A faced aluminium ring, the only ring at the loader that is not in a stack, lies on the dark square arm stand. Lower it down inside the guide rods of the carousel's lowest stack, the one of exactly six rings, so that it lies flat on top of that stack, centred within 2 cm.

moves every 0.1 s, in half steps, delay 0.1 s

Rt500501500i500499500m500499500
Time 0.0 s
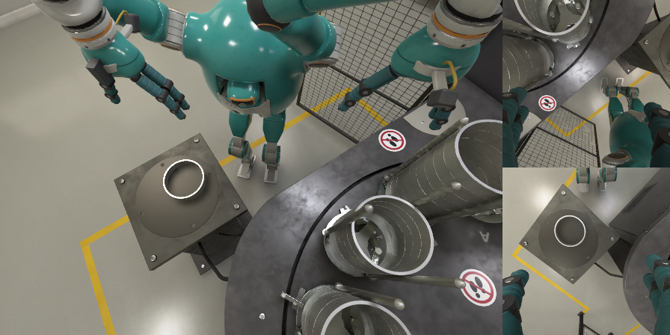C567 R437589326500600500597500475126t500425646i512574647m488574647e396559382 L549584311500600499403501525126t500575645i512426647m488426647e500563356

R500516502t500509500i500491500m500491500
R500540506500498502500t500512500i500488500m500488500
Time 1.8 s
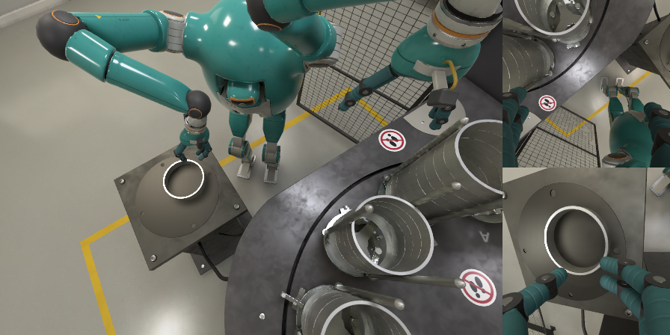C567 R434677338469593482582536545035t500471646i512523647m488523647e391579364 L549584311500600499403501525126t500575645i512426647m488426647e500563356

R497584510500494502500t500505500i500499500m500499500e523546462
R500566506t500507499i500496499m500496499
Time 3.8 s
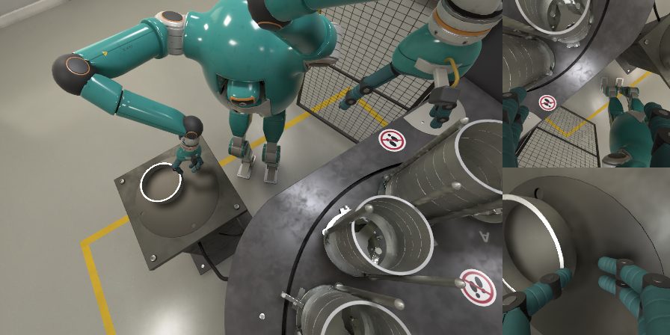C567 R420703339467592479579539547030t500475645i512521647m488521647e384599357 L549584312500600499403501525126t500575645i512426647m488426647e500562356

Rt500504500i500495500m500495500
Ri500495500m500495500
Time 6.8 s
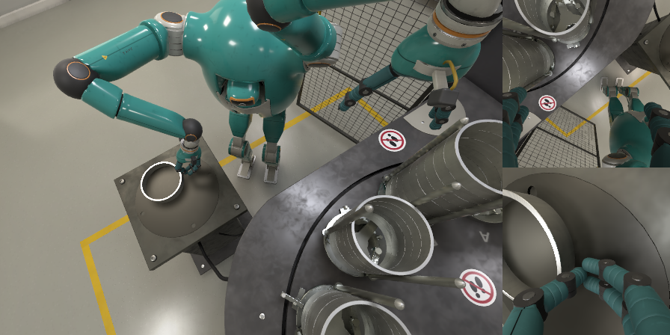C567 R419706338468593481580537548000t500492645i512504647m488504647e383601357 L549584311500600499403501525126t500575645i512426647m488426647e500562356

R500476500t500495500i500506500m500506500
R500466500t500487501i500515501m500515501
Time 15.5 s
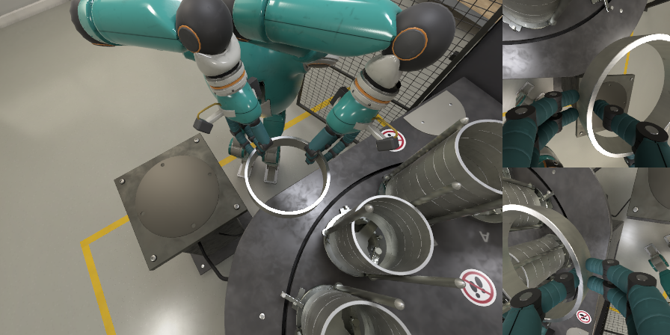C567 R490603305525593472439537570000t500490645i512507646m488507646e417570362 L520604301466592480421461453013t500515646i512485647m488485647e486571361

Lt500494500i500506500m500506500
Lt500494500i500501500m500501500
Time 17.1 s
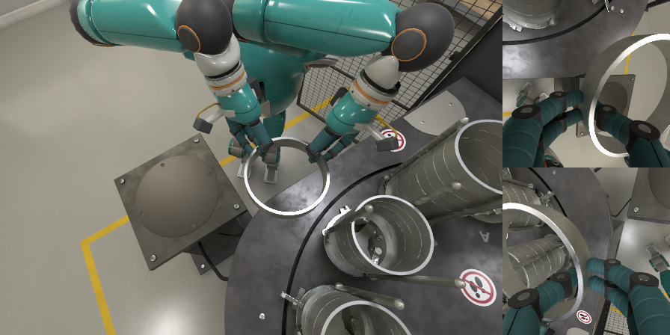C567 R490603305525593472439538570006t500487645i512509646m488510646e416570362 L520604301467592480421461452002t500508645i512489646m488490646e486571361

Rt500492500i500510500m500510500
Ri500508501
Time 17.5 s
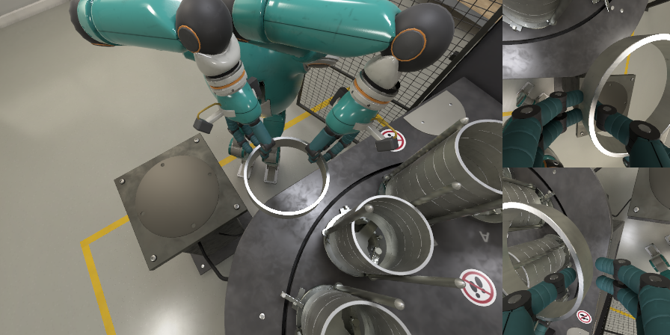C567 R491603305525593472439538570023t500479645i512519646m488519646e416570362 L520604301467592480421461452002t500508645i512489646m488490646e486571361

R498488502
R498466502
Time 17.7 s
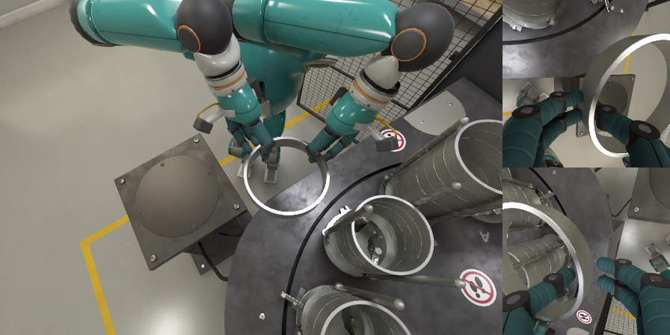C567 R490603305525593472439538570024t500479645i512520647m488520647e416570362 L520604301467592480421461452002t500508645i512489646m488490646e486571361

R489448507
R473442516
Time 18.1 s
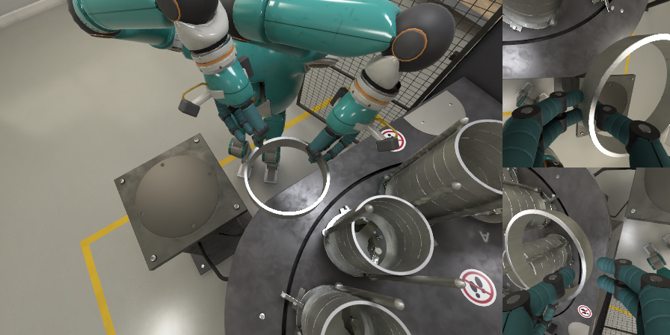C567 R486593308525592472439538570024t500479645i512520647m488520647e417567365 L521604301467592480421461452002t500508645i512490646m488490646e486571361

R417492540 L508450503500486502500
R415498541 L512442505500474502500
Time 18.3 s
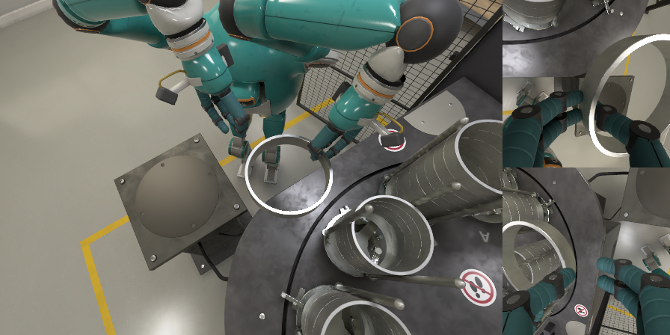C567 R478591312525592471439538569024t500479645i512520647m488520647e409566367 L521600301468592479422462450002t500508645i512490646m488490646e487570361

R417498542 L515444507500466500500
R421498538 L518454503500464500500e505488510
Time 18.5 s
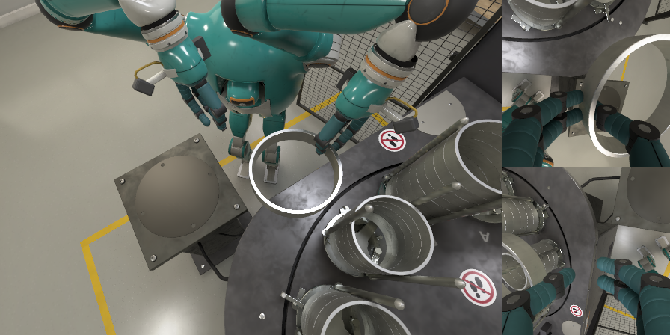C567 R469591316525592471439538569024t500479645i512520647m488520647e399566371 L523594301470592476429462441002t500508645i512489646m488490646e488568361

R429496533 L522466500500464502500
R444498526 L528478496498464502500
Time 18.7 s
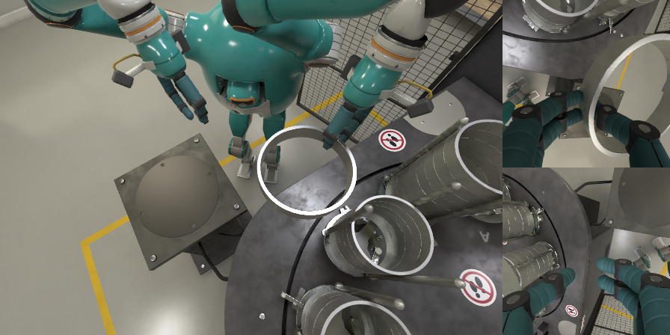C567 R460590320526592471439539569024t500479645i512520647m488520647e391567375 L525589302474592472437462432002t500508645i512489646m488490646e488567362

R465500517 L533488491500462500500
R485500509 L531494488500462500500
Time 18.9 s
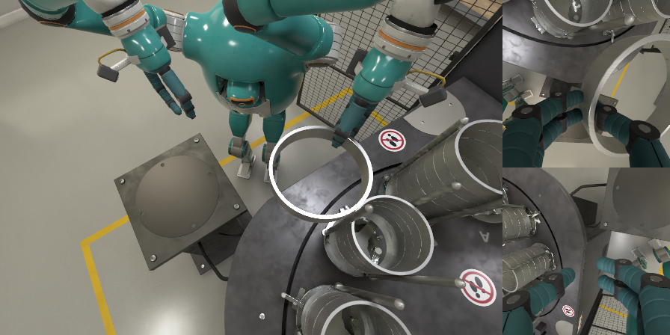C567 R455590323525592471439538570024t500479645i512520647m488520647e386568378 L528587301477592469447462424002t500508645i512490646m488490646e489567362

L531500488500462500500
R500500500 L529500488500462500500e499508490
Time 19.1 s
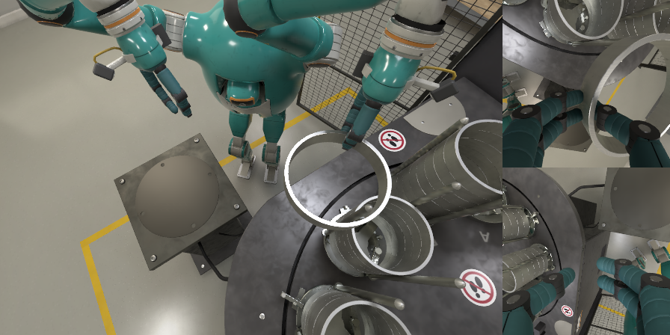C567 R454590323525592471439538570024t500479645i512520647m488520647e384569379 L531587300482593467458462417002t500508645i512490646m488490646e489568360

L529500486498462500500e501508488
L527500484498464500500e501512484
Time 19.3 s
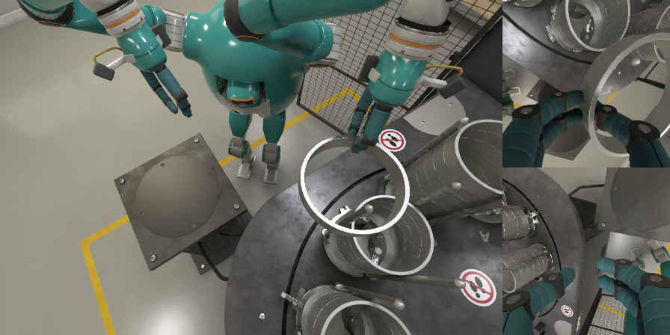C567 R454590323525592472439538570024t500479645i512520647m488520647e384568379 L535587298487593465471462412002t500508645i512490646m488490646e489569358

Re504496502 L528502480500462500500e502514480
L528500478500462500500e504512480
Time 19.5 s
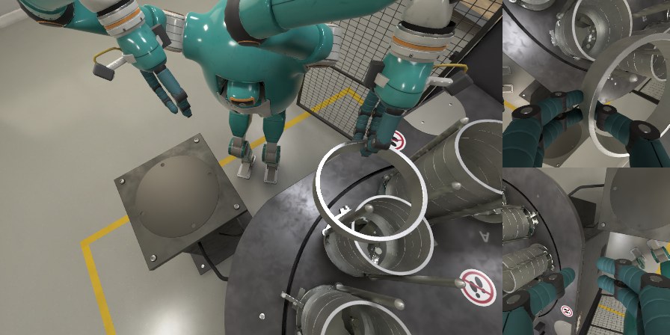C567 R454590323525593472439538570024t500479645i512520647m488520647e384569379 L538588296492593463483462409002t500508645i512490646m488490646e489570356

L528498480498464500500e506512478
L526500478498462498500e506514476
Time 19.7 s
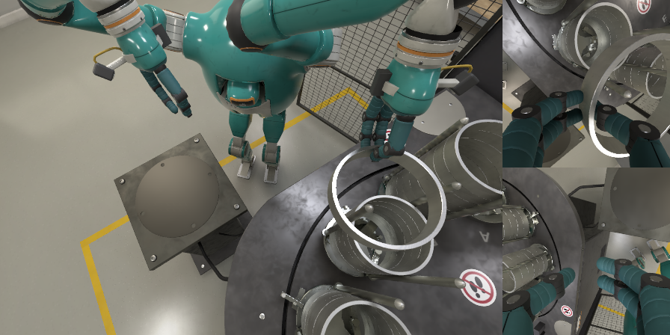C567 R454590323525593472439538570024t500479645i512520647m488520647e384568379 L541588294498593463496463407002t500508645i512490646m488490646e490571354

L530502472500464498500e512512475
L538500471500470500500
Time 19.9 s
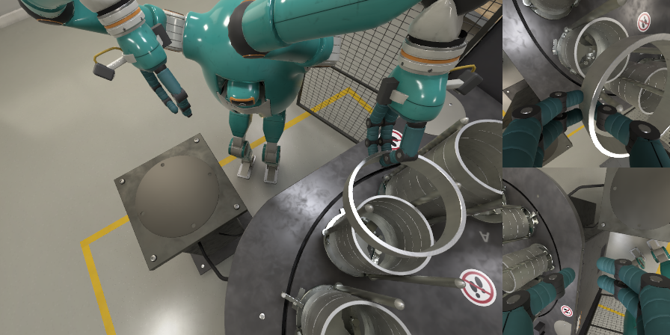C567 R454590323525593472439538570024t500479645i512520647m488520647e384568379 L544588291504593463509463408002t500508645i512490646m488490646e491573351

L544502471498480500500
L542500477498490500500
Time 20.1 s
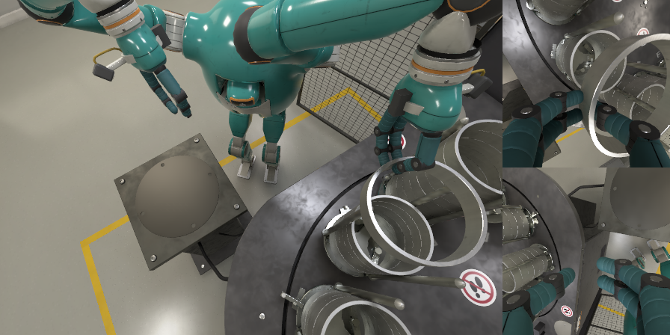C567 R454590323525593472439538570024t500479645i512520647m488520647e384568379 L549588288507593464519463409002t500508645i512490646m488490646e493574348

L531500486
L514498495
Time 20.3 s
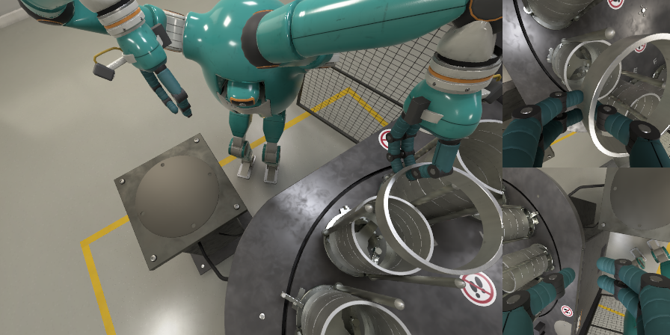C567 R454590323525593472439538570024t500479645i512520647m488520647e384568379 L553588286508593464521463409002t500508645i512490646m488490646e497574345

hold
hold
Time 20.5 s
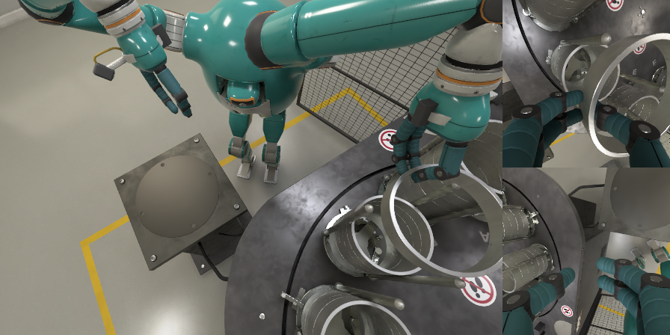C567 R454590323525593472439538570024t500479645i512520647m488520647e384568379 L554588285508593464521463409002t500508645i512490646m488490646e498574344

hold
L498510498
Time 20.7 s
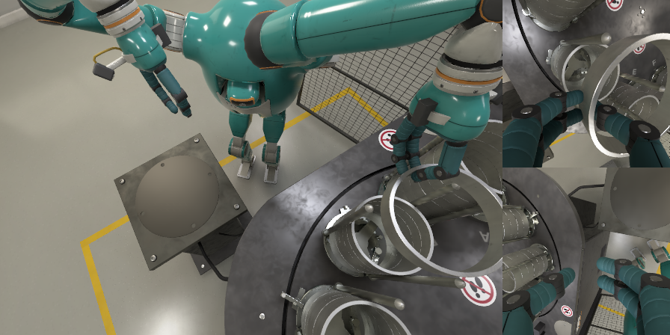C567 R454590323525593472439538570024t500479645i512520647m488520647e384568379 L554588285508593464521463409002t500508645i512490646m488490646e498574344

L496520498498500502500
L496526498
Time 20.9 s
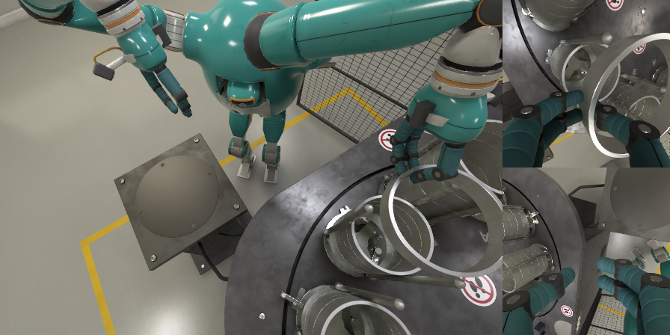C567 R454590323525593472439538570024t500479645i512520647m488520647e384568379 L554590285508593464521463409002t500508645i512490646m488490646e498574344

L498528500500500500500e488510501
L498536500e486514499
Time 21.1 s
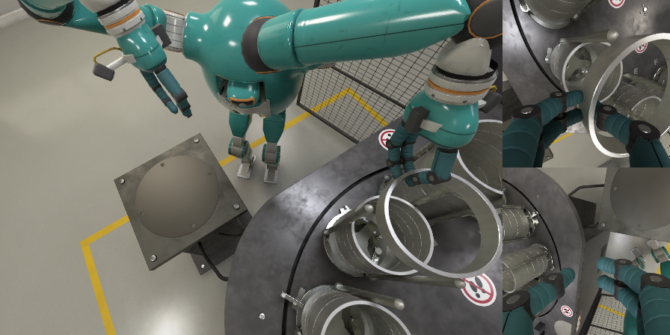C567 R454590323525593472439538570024t500479645i512520647m488520647e384568379 L554593285507593464521463410002t500509645i512490646m488490646e497575344

L500542502e482520497
R500498500 L500554502t500476485m500518491e480524494
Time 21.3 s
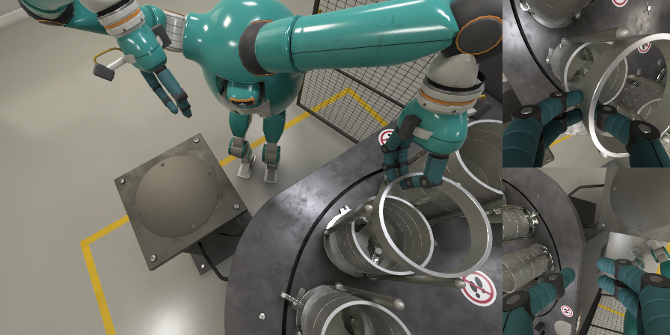C567 R454590323525593472439538570024t500479645i512520647m488520647e384568379 L553597285507593464521463409002t500508645i512490646m488490646e495577344

L500562500e476532494
L500570500e479534492
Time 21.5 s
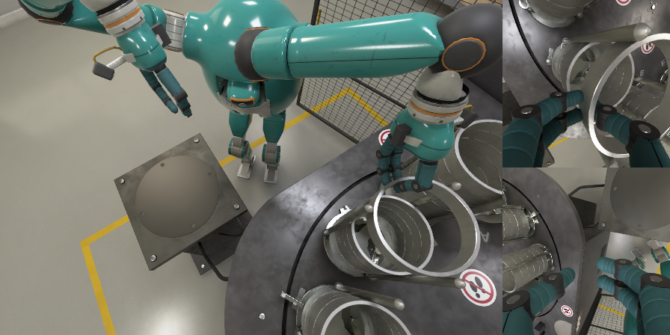C567 R454590323525593472439538570024t500479645i512520647m488520647e384568379 L554603285507593464521463409002t500508645i512490646m488490646e493580343

L500568500e478534494
L498558502e482528497
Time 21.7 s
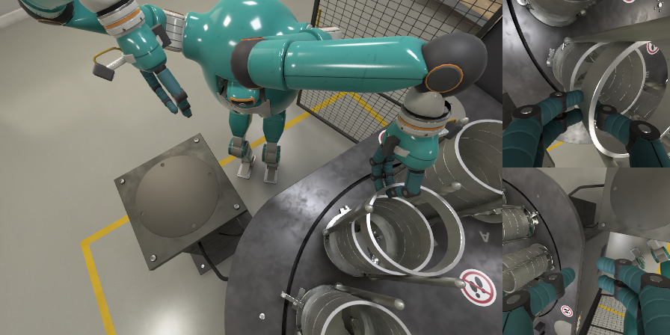C567 R454590323525593472439538570024t500479645i512520647m488520647e384568379 L554611285507593464521463409002t500509645i512490646m488490646e491583342

L500546502
L500532502
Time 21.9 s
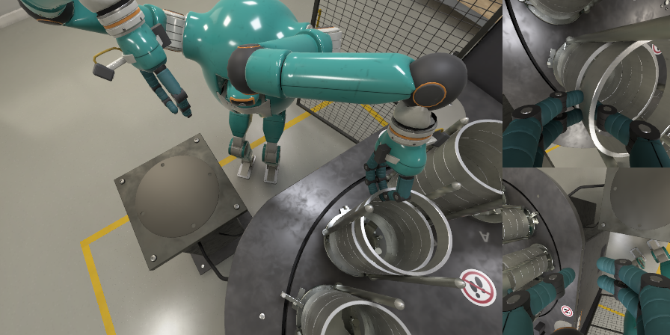C567 R454590323525593472439538570024t500479645i512520647m488520647e384568379 L553617285507593464521463409002t500508645i512490646m488490646e488587342

L500522500
L500510500
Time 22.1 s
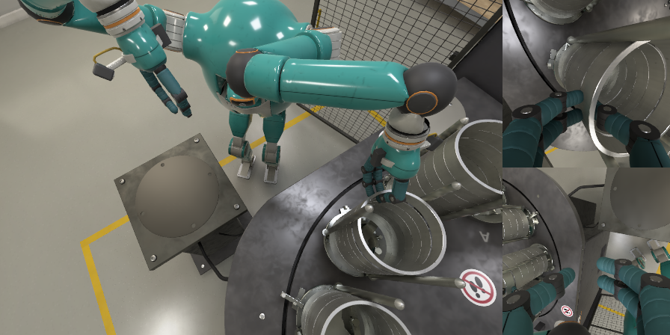C567 R454590323525593472439538570024t500479645i512520647m488520647e384568379 L554621285507593464521463409002t500508645i512490646m488490646e487589341

hold
hold
L500500500500500500500t500481490i500515494m500514495
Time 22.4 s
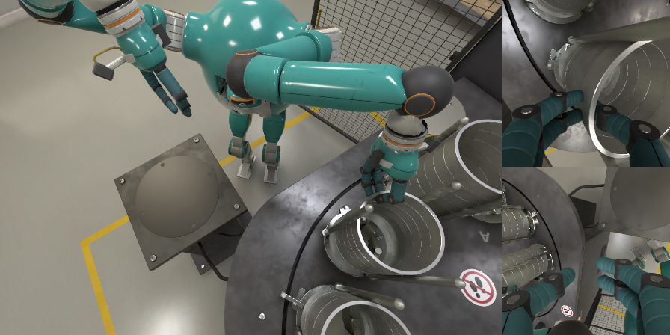C567 R454590323525593472439538570024t500479645i512520647m488520647e384568379 L554621285507593464521463409002t500509645i512490646m488490646e487590341

Lt500493497i500505498m500505498
L500498500t500501500i500499500m500499500
Lt500502500i500498500m500498500
L500496500t500503500i500497500m500497500
L500492500t500503500i500496500m500496500
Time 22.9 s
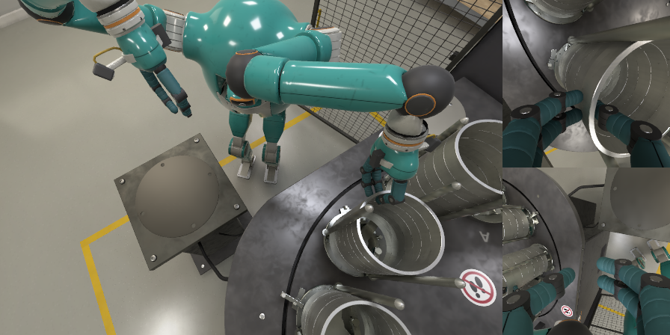C567 R454590323525593472439538570024t500479645i512520647m488520647e384568379 L554621285507593464521463409006t500511646i512488646m488489646e487590341

L500476500t500513499i500489500m500488500
L500458504i500491500m500491500
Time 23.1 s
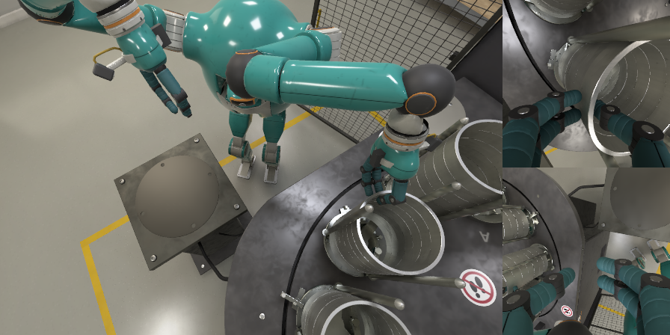C567 R454590323525593472439538570024t500479645i512520647m488520647e384568379 L553620285507593464521463409009t500513646i512486646m488487646e487589341

L497438512t500508500
L494426524e510458521
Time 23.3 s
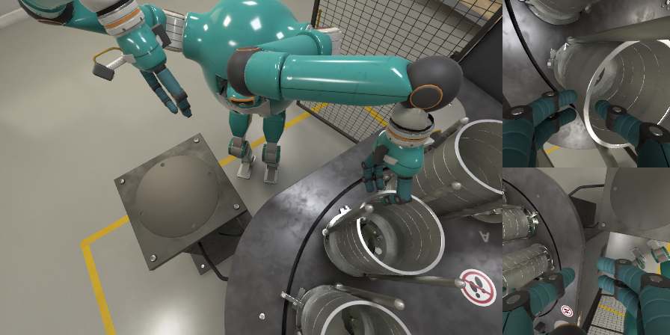C567 R454590323525593472439538570024t500479645i512520647m488520647e384568379 L553616285507593464521463409024t500521645i512480646m488480646e488587342

L488428545e497460534
L485436569m500499500e487466543
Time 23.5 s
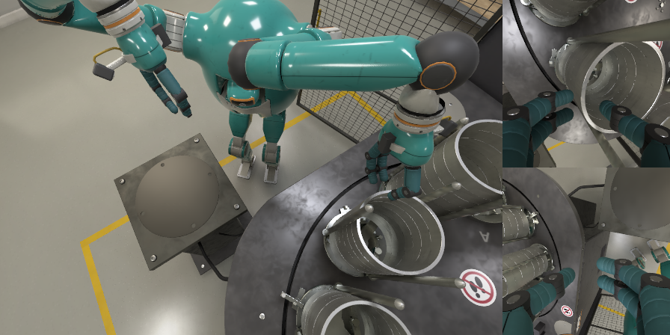C567 R454590323525593472439538570024t500479645i512520647m488520647e384568379 L553608287507593464521463409029t500524645i512478646m488478646e489583344

L482446579e480472547
L482452579e480476547
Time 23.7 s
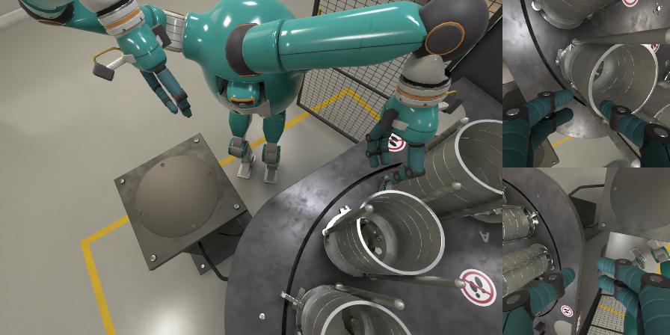C567 R454590323525593472439538570024t500479645i512520647m488520647e384568379 L551601295507593464521463410029t500524646i512477646m488478646e488579348

L483460567e483480541
L486470553
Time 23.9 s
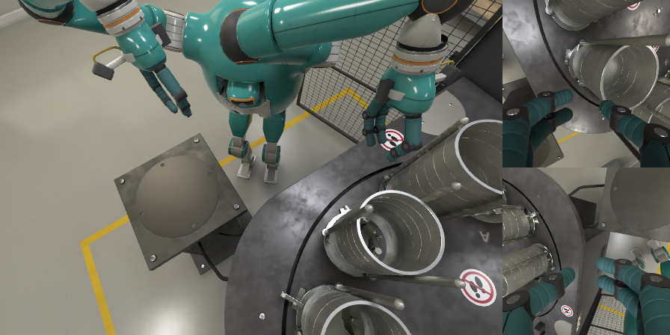C567 R454590323525592472439538570024t500479645i512520647m488520647e384568379 L549596303507593463521463410029t500524646i512477646m488477646e486577354

L494484530
L499498510
